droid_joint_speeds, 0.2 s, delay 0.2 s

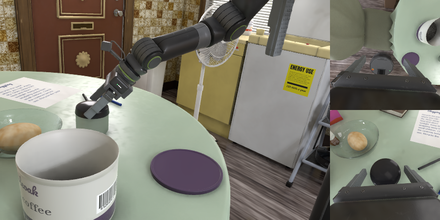R joints 5 33 67 5 -41 -135, 514 -586 74, 52 -43 -74, -64 -77 0, 110. L joints 61 -15 58 -1 -116 25, 620 -19 344, 0 0 -100, 0 -100 0, 110. Torso joints 857. Camera 928 44 386, -69 -61 -39, -69 72 10

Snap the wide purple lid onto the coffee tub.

[-0.41, 0.08, 0.81, -0.17, -0.04, -0.13, 0.00, 0.00, 0.00, 0.01, 0.00, -0.01, 0.00, 0.00, -0.001]
